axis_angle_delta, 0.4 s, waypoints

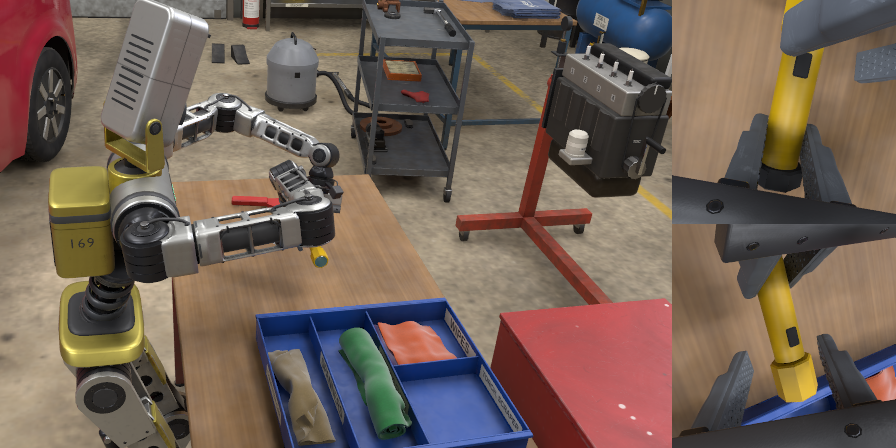R 443 104 180, 38 16 -91, 92 -5 38, 53. L 461 166 148, -17 -31 -94, -98 5 17, 27. Base. Camera -9 -1439 1130, 27 83 -49, 96 -27 7

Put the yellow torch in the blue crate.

right position: 1.0 0.9 -2.5; rotation: 0.14 -0.55 0.82 0.6
left position: 0.0 0.0 0.0; rotation: -0.83 -0.56 0.02 0.2; gripper: 2.0
